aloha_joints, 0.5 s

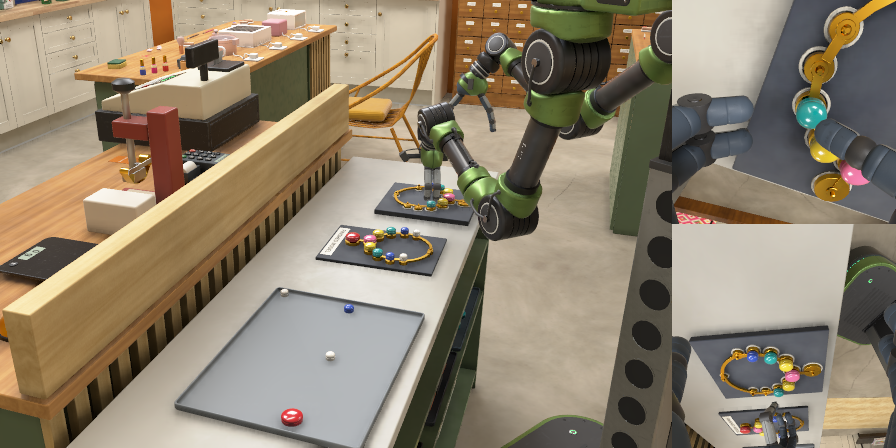R joints 9 42 77 35 -93 153, 700 -231 991, -14 22 -97, -84 -54 0, 126, tips 0 -75 146, 12 74 147, -12 74 147. L joints -15 13 105 14 -85 158, 551 69 881, -6 5 -100, 76 -65 -7, 37, tips 0 28 130, 12 -26 131, -12 -27 130. Torso joints 595. Base. Camera -711 1380 1608, 72 -57 -41, -62 -79 0
[-0.266, 0.231, 1.838, 0.251, -1.488, 2.757, 0.29, 0.000, 0.028, 0.130, 0.012, -0.026, 0.131, -0.012, -0.027, 0.130, 0.163, 0.725, 1.339, 0.617, -1.618, 2.675, 1.00, 0.000, -0.075, 0.146, 0.012, 0.074, 0.147, -0.012, 0.074, 0.147, 0.595, 0.000, 0.000, 0.000]

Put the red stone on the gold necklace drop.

[-0.042, 0.032, 2.125, 0.277, -1.579, 2.739, 0.30, 0.000, 0.028, 0.130, 0.012, -0.027, 0.131, -0.012, -0.027, 0.130, 0.163, 0.725, 1.337, 0.617, -1.617, 2.674, 1.00, 0.000, -0.075, 0.146, 0.012, 0.074, 0.147, -0.012, 0.074, 0.147, 0.595, 0.000, 0.000, 0.000]
